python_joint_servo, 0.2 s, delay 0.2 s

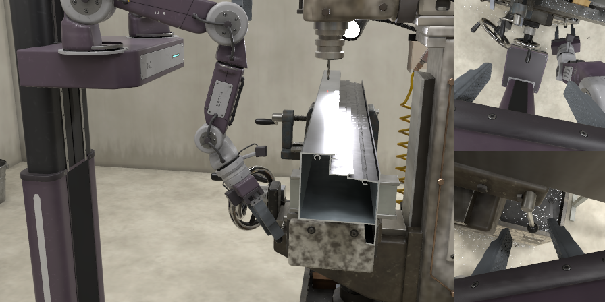R joints -16 94 102 12 -49 -22, 444 -122 801, 56 0 -83, 38 -89 26, 55. L joints -30 10 101 0 69 30, 344 23 1278, 0 0 -100, 0 -100 0, 110. Torso joints 855. Camera 581 -1287 1326, -20 94 -27, 98 20 -1
right.servo_j([-0.271, 1.639, 1.781, 0.202, -0.864, -0.385])
right.gripper.move(0.055)
left.servo_j([-0.526, 0.168, 1.768, 0.000, 1.207, 0.525])
left.gripper.move(0.110)
torso.move(0.855)

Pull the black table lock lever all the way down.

right.servo_j([-0.230, 1.423, 2.056, 0.153, -0.859, -0.379])
